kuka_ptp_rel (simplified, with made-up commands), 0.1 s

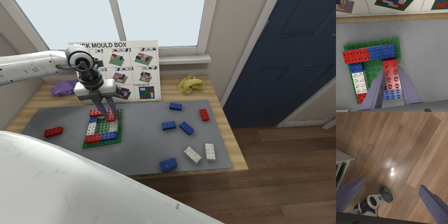R joints 88 108 -91 120 -91 87 -123, 271 -500 121, 0 0 -100, -71 -71 0, 128. L joints 73 81 -81 115 -96 84 66, 372 396 81, 0 0 -100, 53 -85 0, 30. Torso joints 348. Base. Head 22 51. Camera 140 29 531, 58 24 -78, 38 -93 0

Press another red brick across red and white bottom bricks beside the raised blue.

R: PTP_REL {A1 0.01, A2 0.00, A3 0.03, A4 0.05, A5 0.00, A6 0.03, A7 0.05}
L: PTP_REL {A1 0.00, A2 0.10, A3 0.02, A4 -0.08, A5 0.17, A6 -0.10, A7 -0.32}
L: GRIP(0.0)
